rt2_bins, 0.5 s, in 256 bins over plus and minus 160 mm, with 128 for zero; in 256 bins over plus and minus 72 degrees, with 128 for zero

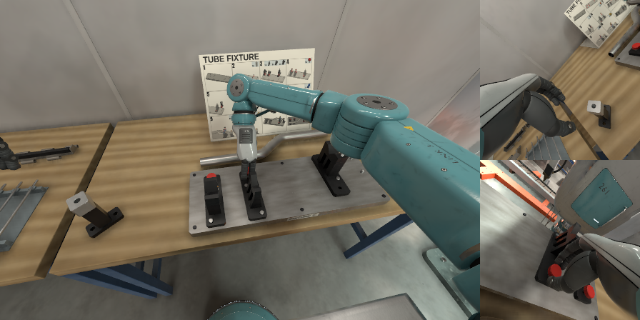R 483 -94 917, 0 -1 -100, -98 20 0, 27, tips 16 26 124, 21 68 125, 4 67 125. L 396 360 1098, 0 0 -100, -98 17 0, 47, tips 15 -16 125, 24 -77 126, 6 -78 125. Base. Camera 155 -13 1337, 66 -11 -75, -17 -99 0

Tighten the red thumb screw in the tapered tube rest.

0 128 128 127 128 127 95 242 131 153 118 128 112 122 129 120 125 128 128 128 128 128 128 129 128 128 128 128 128 128 128 128 128 128 128 128
